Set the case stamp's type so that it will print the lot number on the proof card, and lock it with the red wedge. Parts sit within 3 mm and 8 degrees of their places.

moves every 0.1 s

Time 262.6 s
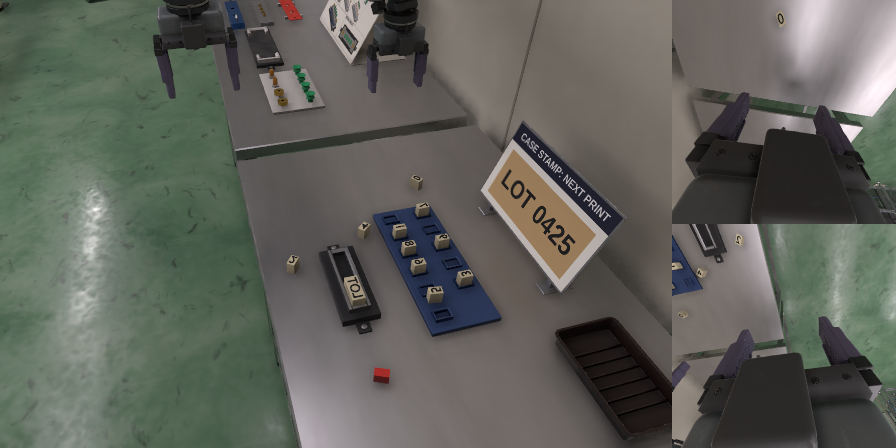C542 R444598445500600500403500475094e387569510 L532627504500600500404500473094e479578579

hold
R500502500 L500502500
R500508500e500508500 L500508500e500508500
R500515500e500516500 L500515500e500516500
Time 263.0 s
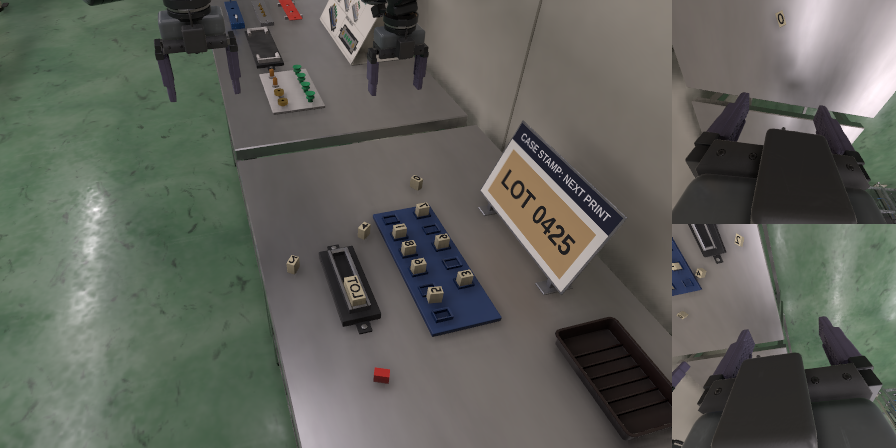C542 R444600445500600500403500475094e387571510 L532629504500600500404500473094e479579579

R500521500e500520500 L499521500e500520500
R500525500e499520501 L500524500e500520500
R500525500e499521501 L500525500e500520500
R500521501e500521501 L500521500e500520500
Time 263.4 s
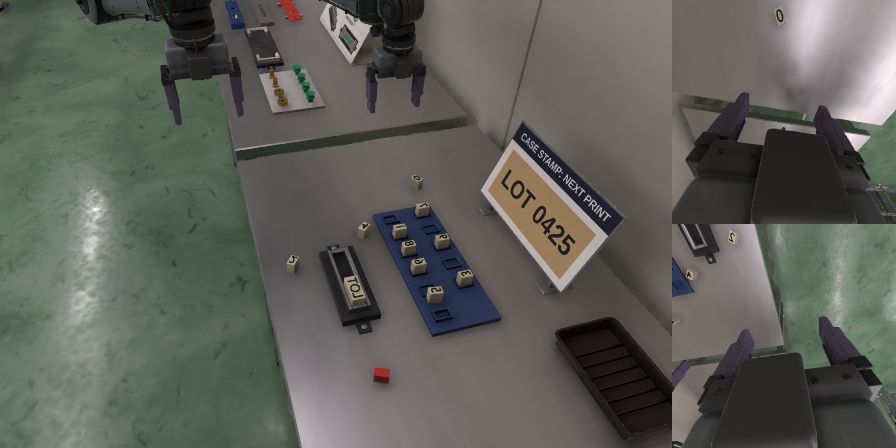C542 R444610445500600500403500475094e386580511 L532639504500600500404500473094e479588579

R500518500e500520500 L500519500e500520500
R500518500e500520500 L500518500e500520500
R500520500e500520500 L500520500e500520500
R500520500e500520500 L500520500e500520500
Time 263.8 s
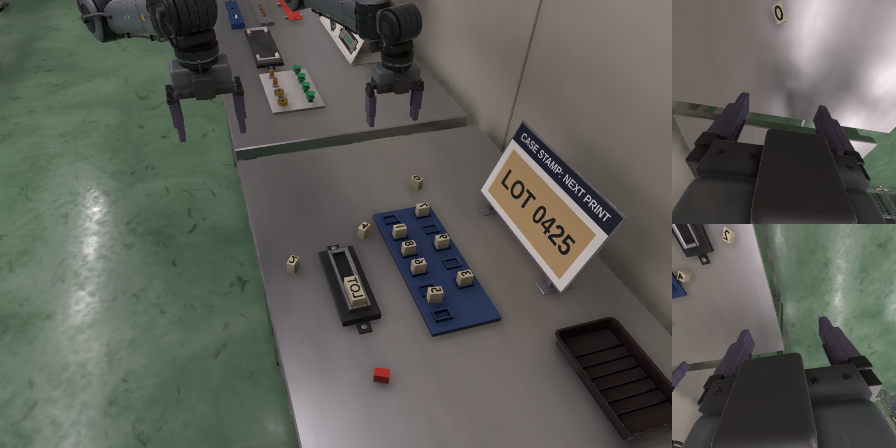C542 R444620445500600500403500475094e386589511 L531649504500600500404500473094e479597579

R500520500e500520500 L500519500e500520500
R500519500e500520500 L500519500e500520500
R500516500e501519499 L500517500e500520500
R500510500e501516498 L500510500e500517500
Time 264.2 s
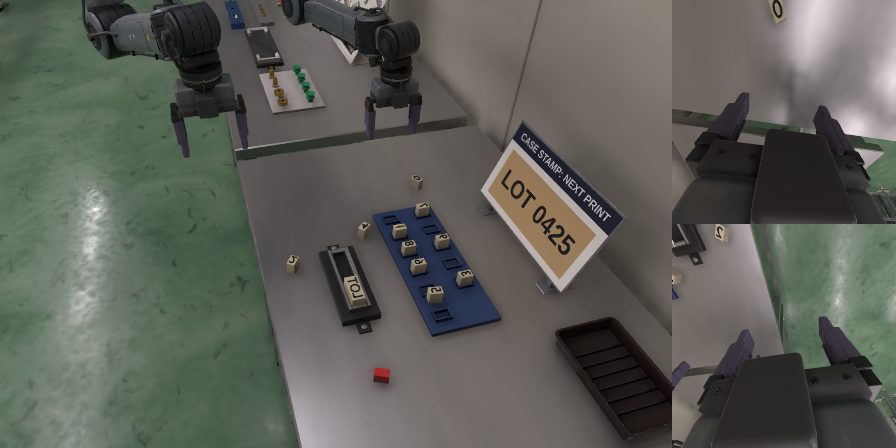C542 R444627445500600500403500474094e386598511 L531656505500600500404500473094e479606579

hold
hold
hold
R500501500
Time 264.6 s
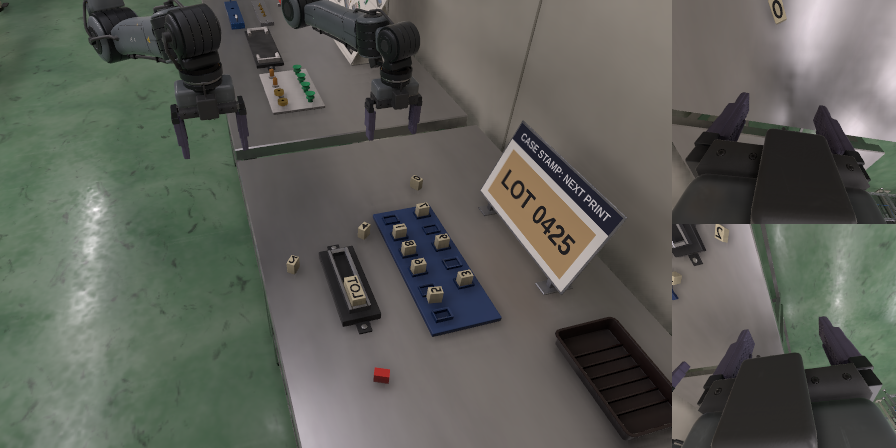C542 R444627445500600500403500475094e387599510 L531656504500600500404500473094e479608579

hold
L500500499500502500494
L501500497500505500500
L504501494500510500487
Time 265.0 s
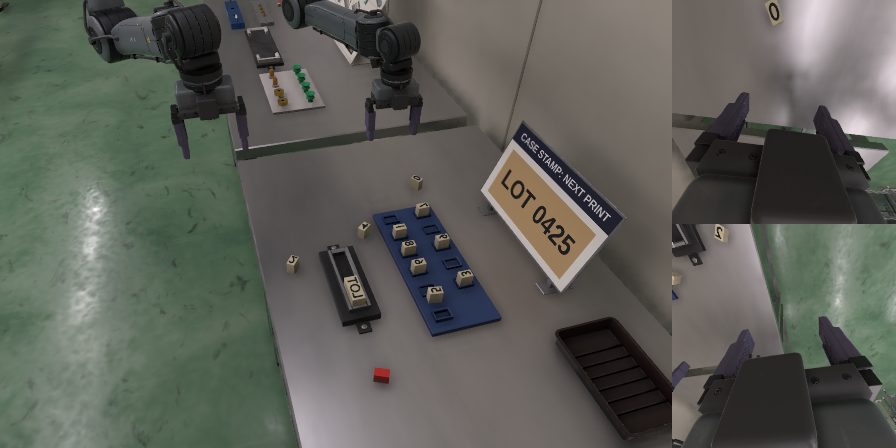C542 R444627445500600500403500475094e387599510 L532657504500600500402500479094e479608578

L508501490500515500500
L510501486500517500481
L512502483500518500500
L513502482500519500494
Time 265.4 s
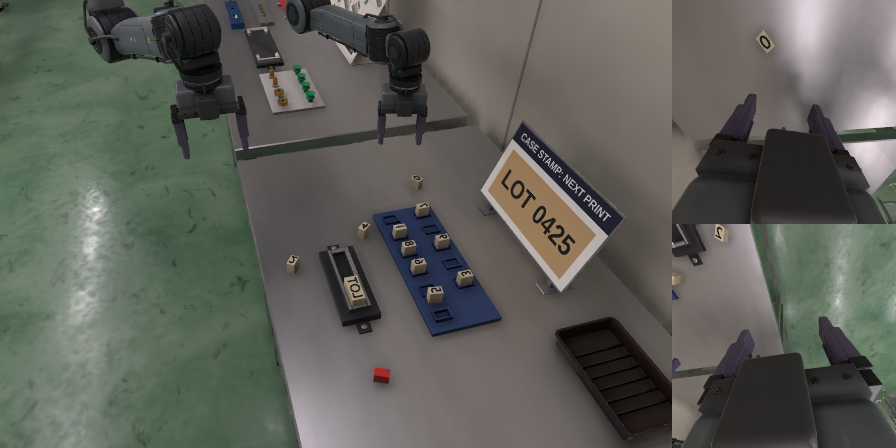C542 R444627445500600500403500475094e387599510 L536657497499600500400499506070e483608571

L512503482500519500500
L512504481500518500494
L512504482500518500500
L512506482500518500494
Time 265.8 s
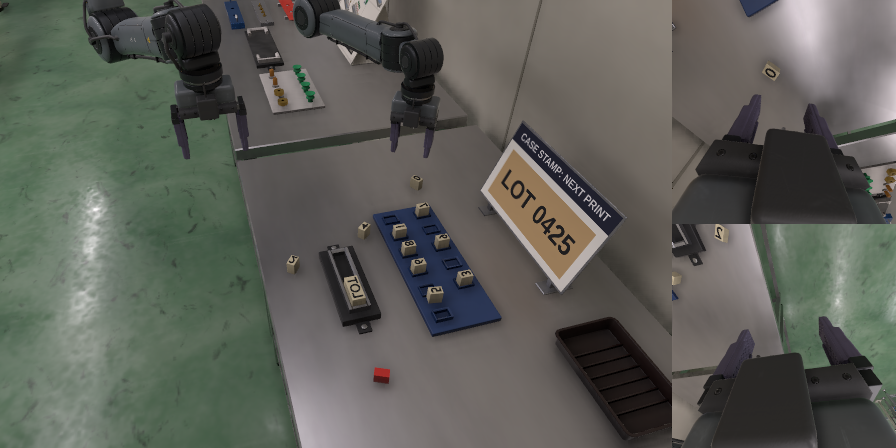C542 R444627445500600500403500475094e387599510 L542659489499600500406499534058e488607563

L512510483499518500500
L511513484499518500493
L508514488500519500500
L505513492500517499494
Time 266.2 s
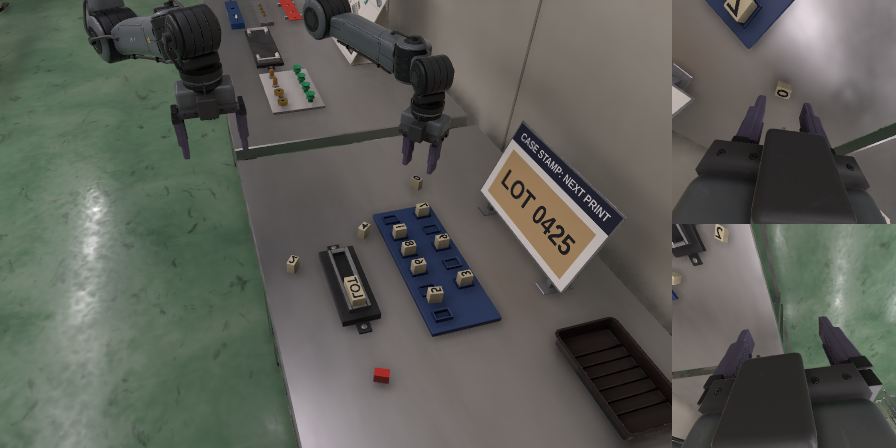C542 R444627445500600500403500475094e387599510 L546665482499600501419499559045e494606556

L502510496499513499500
L500506499500509500500
hold
L500500500500501500500
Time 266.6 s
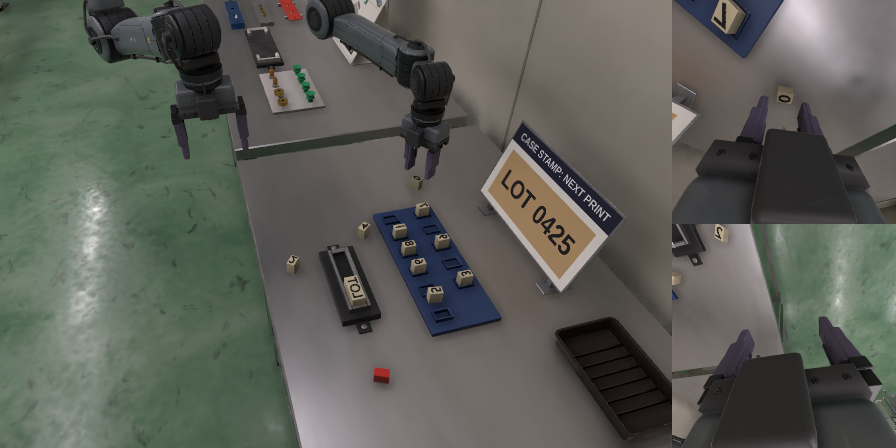C542 R444628445500600500403500475094e387599510 L546667482500600501426499567044e496606556

hold
hold
L500505500500500500496
L500510500
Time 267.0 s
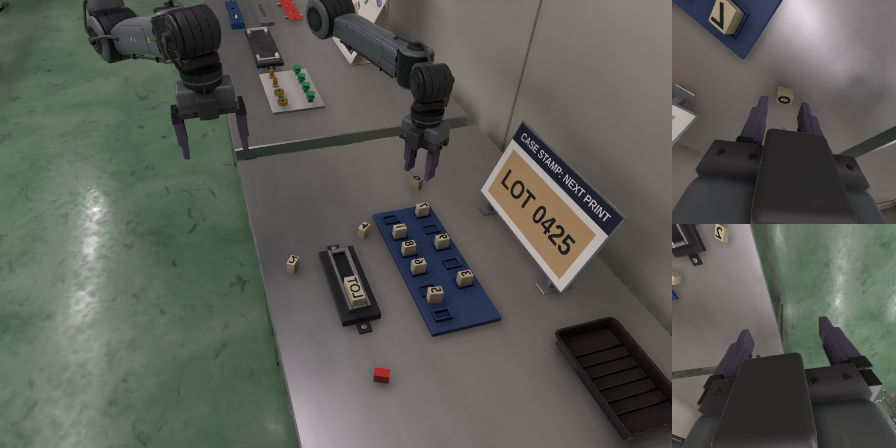C542 R444628445500600500403500475094e387599510 L546669482500600501426499568044e496606556

L500512500500500500494
L500511499
L500508499
L501505500
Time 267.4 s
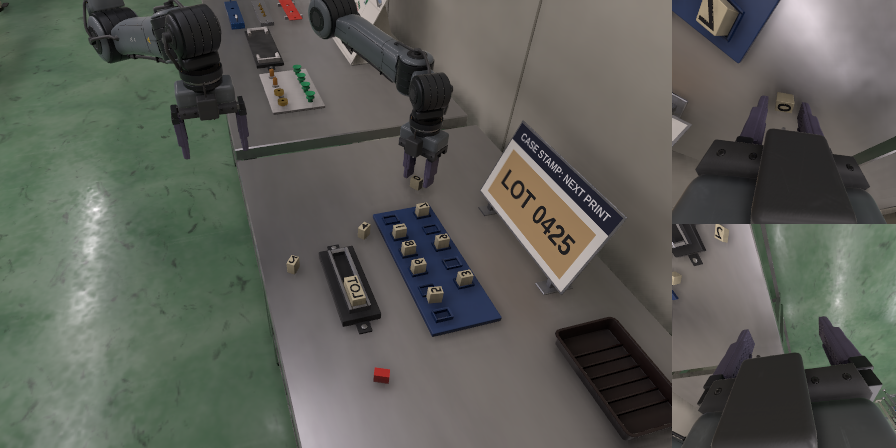C542 R444628445500600500403500475094e387599510 L546673482500600500426499568039e498605556

hold
L500500500500500500495
L500500500
L500500500500500500494
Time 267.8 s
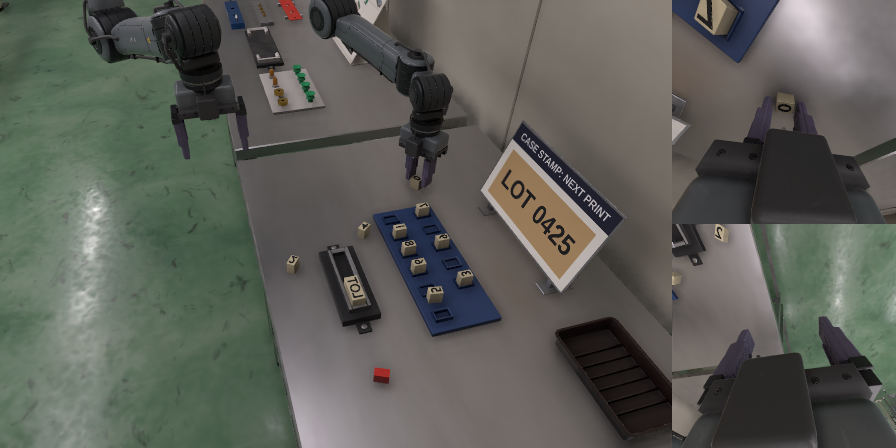C542 R444628445500600500403500475094e387599510 L546673482500600500426499568028e498605556

hold
L500500500500500500494
hold
L500500500500500500494
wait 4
L500499499
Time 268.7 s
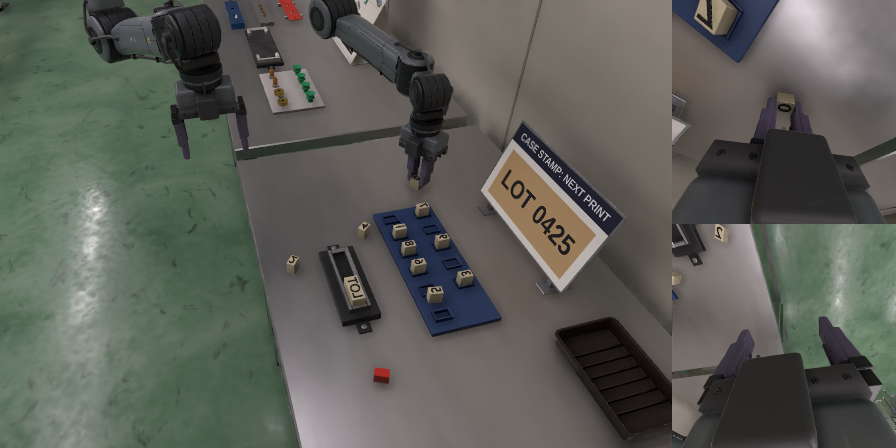C542 R444628445500600500403500475094e387599510 L546673482500600500426499568023e498605556

L500496499
L499493499500499500500
L498491501500497500500
L497488502500492500500
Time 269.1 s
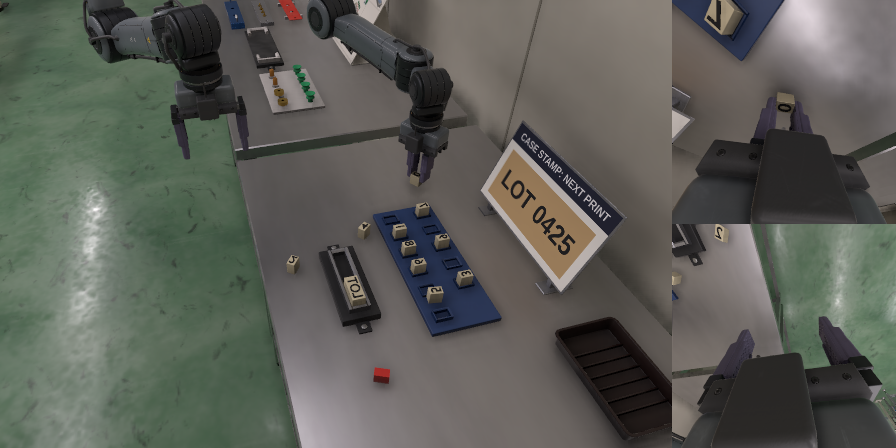C542 R444628445500600500403500475094e387599510 L546670482500600500424500565023e497605556

L496485502500487500500
L493484502500484500500
L491485503500483500500
L489486504500483500500
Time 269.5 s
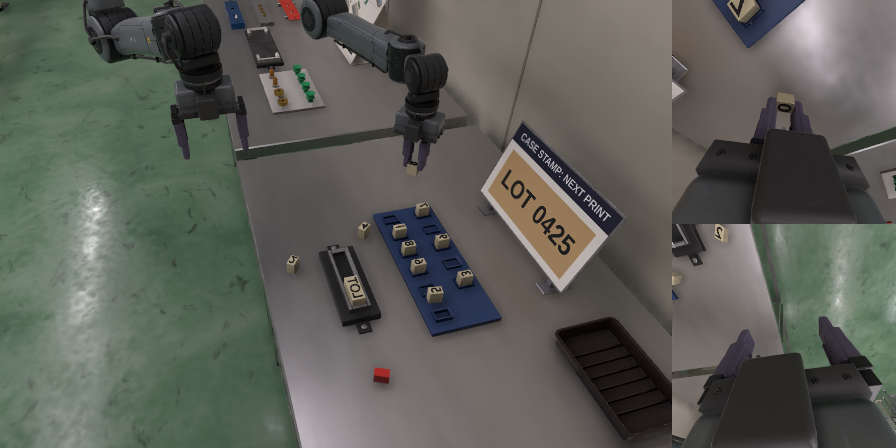C542 R444628445500600500403500475094e387599510 L542663483500600500410500544023e493606558

L488487505500483500500
L487490506500483500500
L486491505500482500500
L485492506500482501500
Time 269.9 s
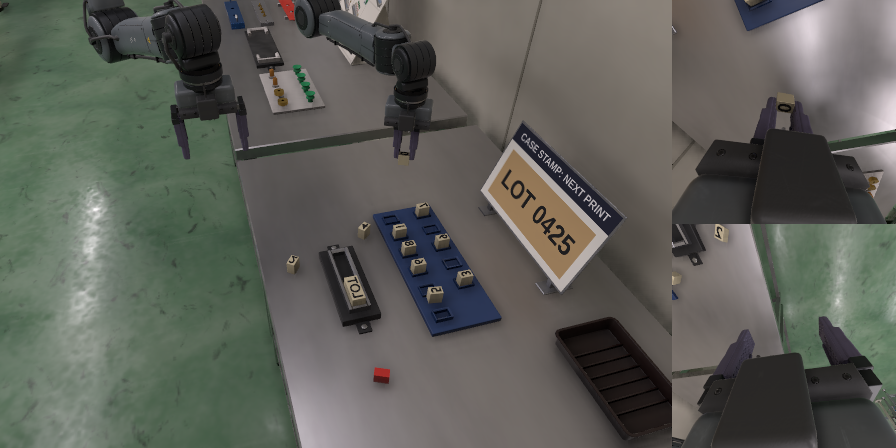C542 R444628445500600500403500475094e387599510 L537658485500600499402500518023e489607562

L485493505500483501500
L485495506500483500500
L485495506500483500500
L487497505500483500500
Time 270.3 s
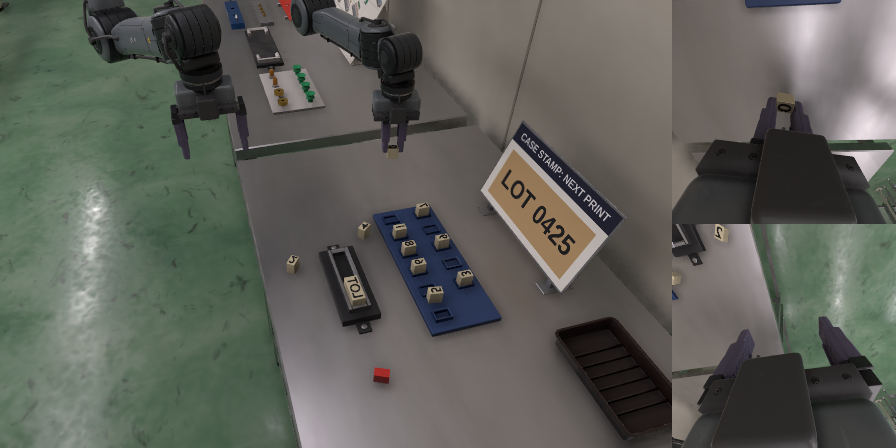C542 R444628445500600500403500475094e387599510 L531656488500600499400500495023e486608567

L489498503500483500500
L493499502500487500500
L497500502500491500500
L499500501500495500500
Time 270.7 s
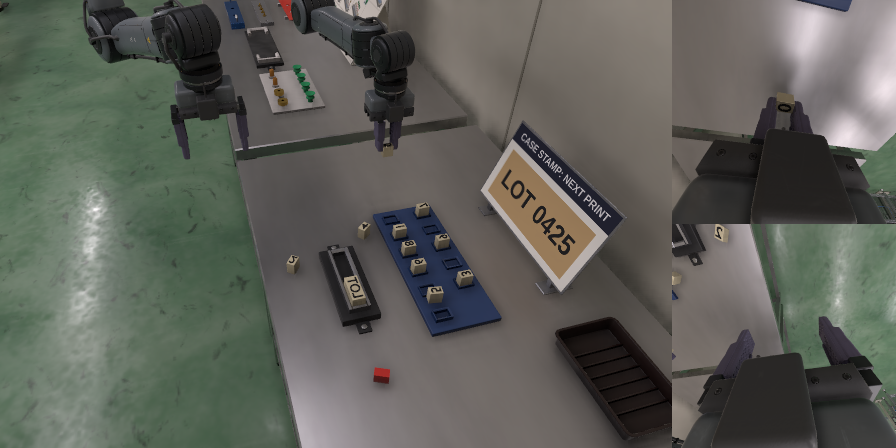C542 R444628445500600500403500475094e387599510 L527655489500600499403500475023e486608570

hold
hold
B502499500
B510496500
B520492500
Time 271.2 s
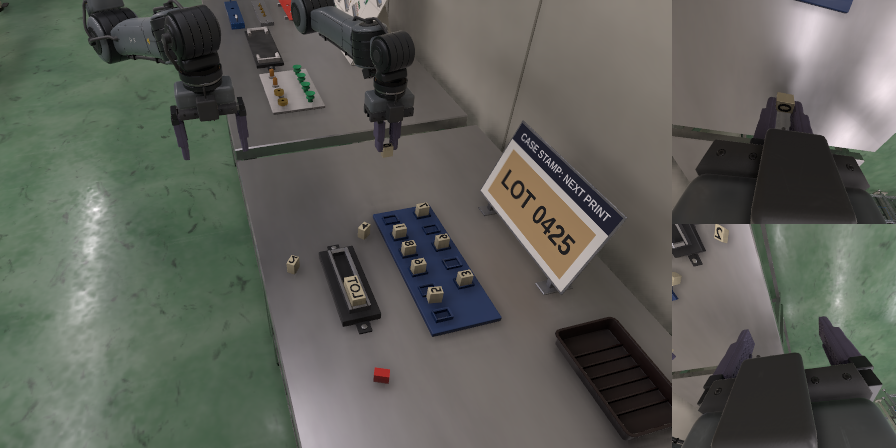C542 R444628444500600500403500474094e386599508 L527655488500600499404500473023e485608568

B531488500
B540484500
B548481500
B553478499
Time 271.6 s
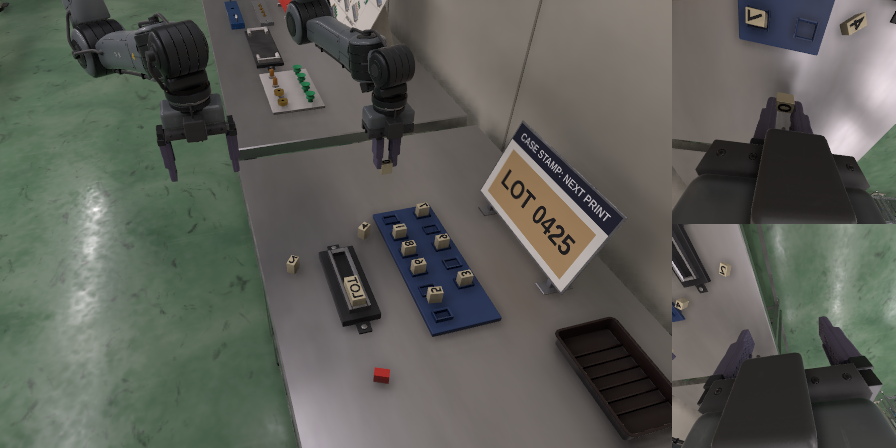C542 R442628426500600500403500475094e384599490 L525655470500600499404500473023e483608550

B557477499
B560476500
B560476500
B557477500
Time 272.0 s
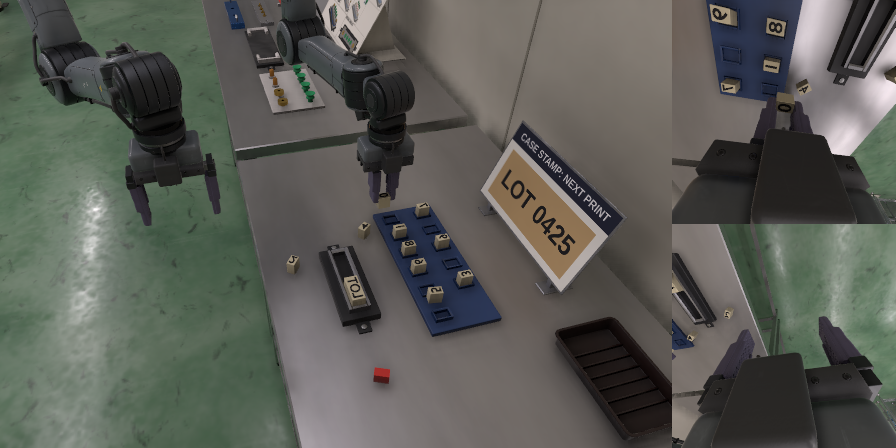C542 R439628401500600500403500475094e381599462 L522655444500600499404500473023e480608522

B554478500
B549480500
B542483499
B533487499
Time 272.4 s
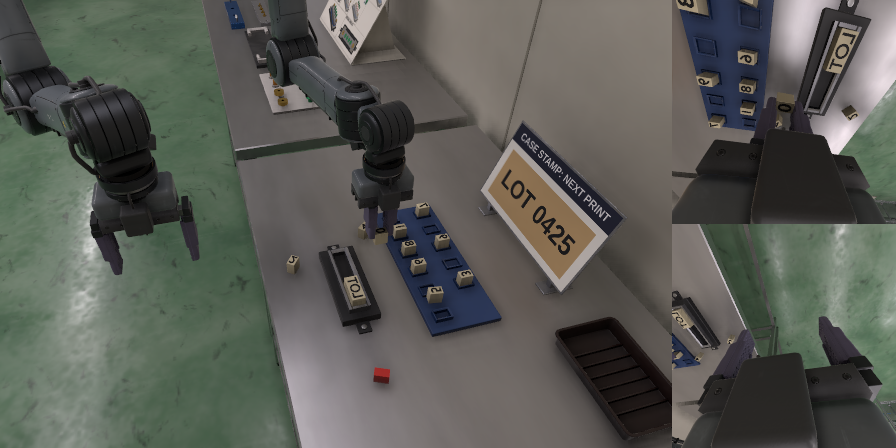C542 R435627373500600500403500475094e378599439 L518655417500600499404500474023e477608498

B523491500
B513495500
hold
hold
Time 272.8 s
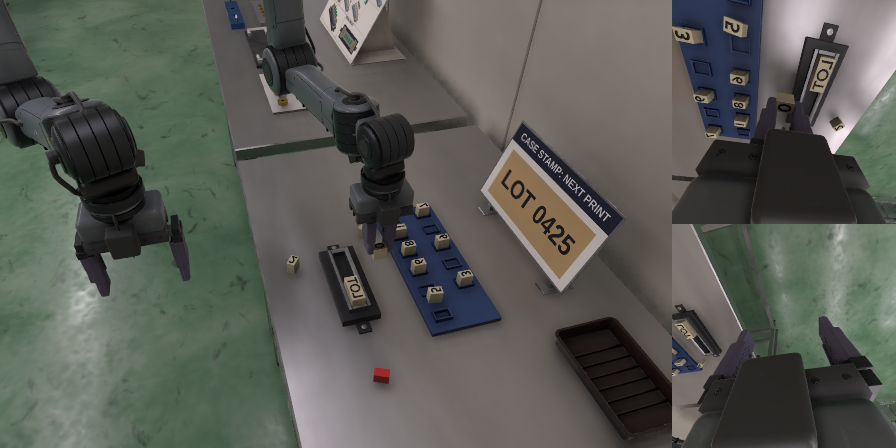C542 R434627366500600500403500475094e377599431 L518655409500600499404500474023e476608491

L498501501 B500500500
L494501498
L489501496
L485503498
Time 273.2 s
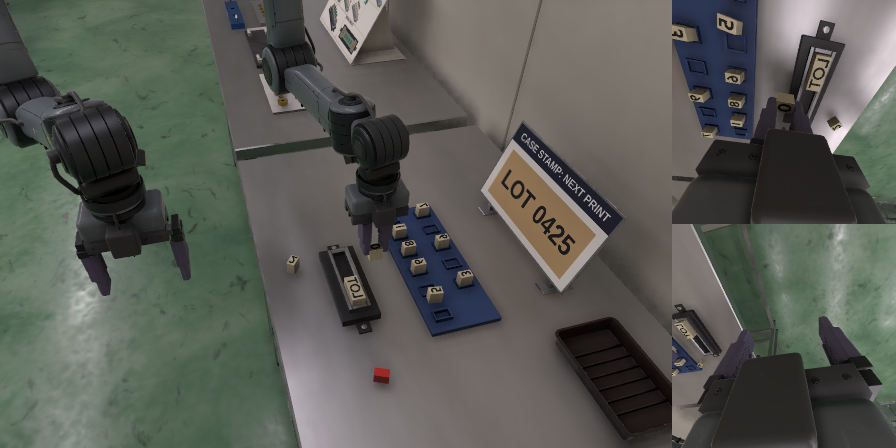C542 R434627366500600500403500475094e377599431 L515656409500600499404500474023e476608491

L483506499
L483507498500500501500
L484509497
L486512497
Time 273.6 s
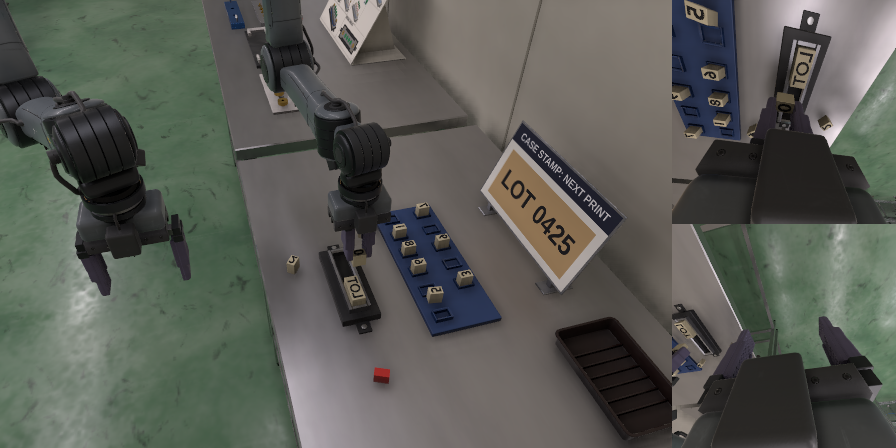C542 R434628366500600500403500475094e377599431 L509658408500600499404499474023e475608493

L489514498501500500500
L492514498
L496510499
L499507500
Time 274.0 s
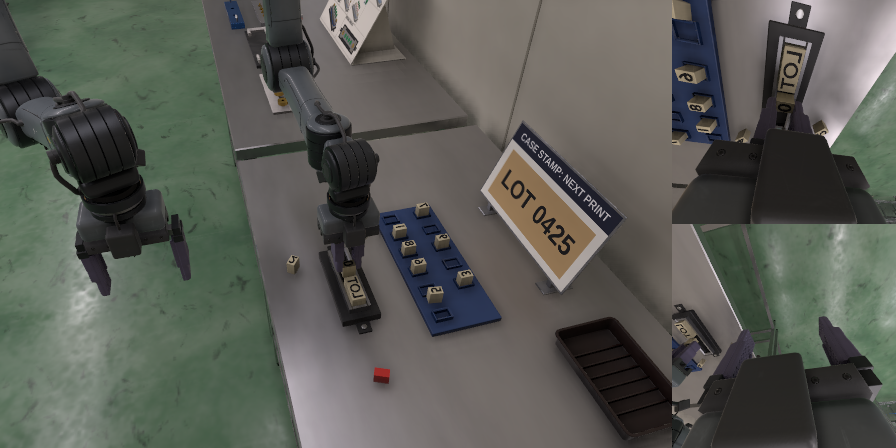C542 R434628366500600500403500475094e377599431 L504664407500600500404500473023e475608493

hold
hold
hold
L500501500
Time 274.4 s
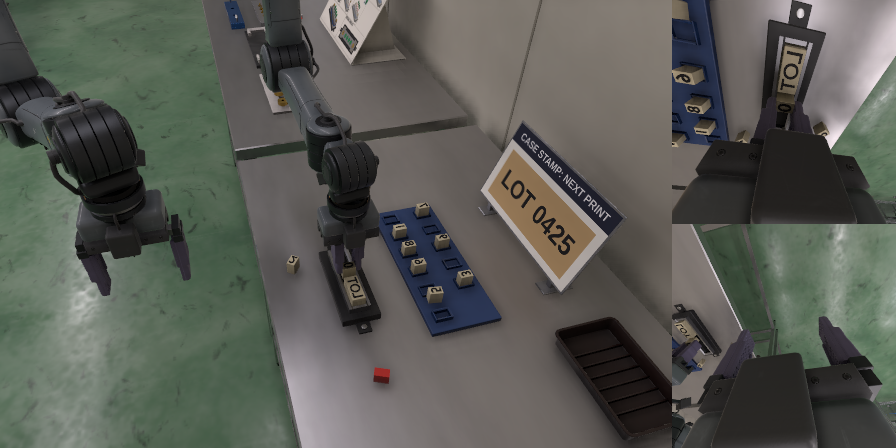C542 R434628366500600500403500475094e377599431 L504665407499600500404500473023e474608493

L501502499
L501502498
L501503498
L500504498
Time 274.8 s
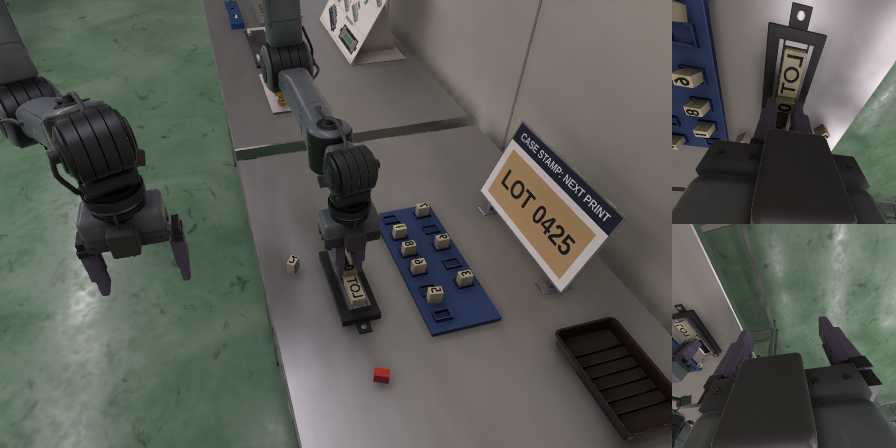C542 R434628366500600500403500475094e377599431 L505667407499600500404500473023e475608492

L500504498
L500504499
L501504499
L501503500
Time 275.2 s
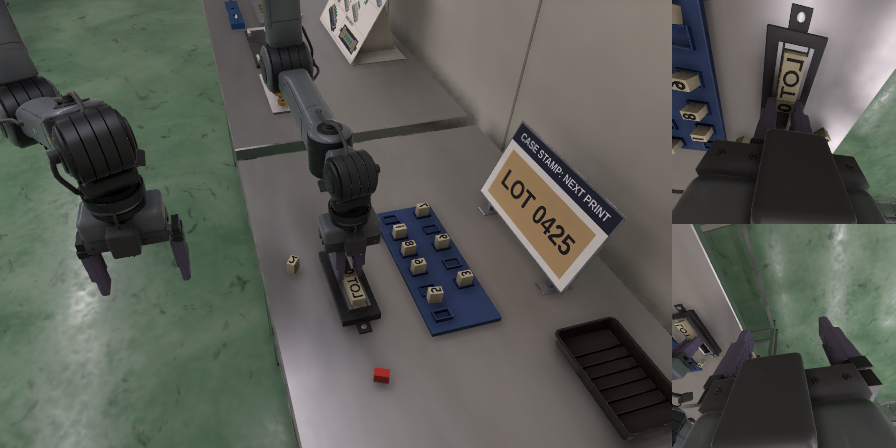C542 R434628366500600500403500475094e377599431 L505668406499600500404499473023e475608492

L501502500
L501502500
hold
L500501500
hold
L500500500
